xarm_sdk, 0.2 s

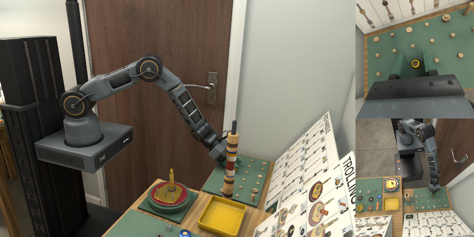R 668 157 28, 81 -17 -56, -20 -98 0, 36. Base. Camera 761 -742 567, -33 87 -37, 93 36 1
arm.set_servo_cartesian([667.8, 156.8, 28.0, 179.6, -56.1, -11.2])
arm.set_gripper_position(325)
base.move(0.0, 0.0, 0.0)

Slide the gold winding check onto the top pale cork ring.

arm.set_servo_cartesian([667.3, 156.3, 22.2, 179.7, -56.2, -11.2])
